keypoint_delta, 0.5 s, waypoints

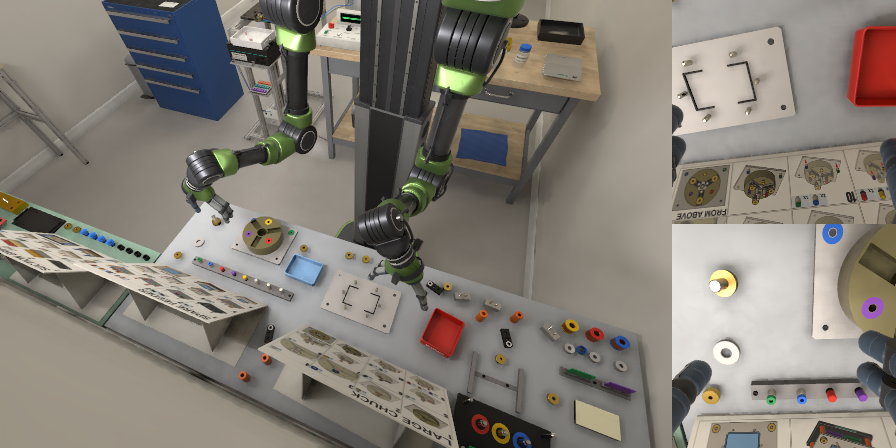R -438 810 632, 1 100 0, 95 -1 -31, 98, tips 0 -58 146, 12 57 147, -12 57 147. L 125 763 335, 0 100 0, 79 0 -62, 126, tips 0 75 145, 12 -74 147, -12 -74 147. Base. Camera 1808, -4 81 58, 100 4 0

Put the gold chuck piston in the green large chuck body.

R465553572544500502452501500t500523500i500478500m500478500 L500500501500500498500501498t500499500i500499500m500500500 B500500500
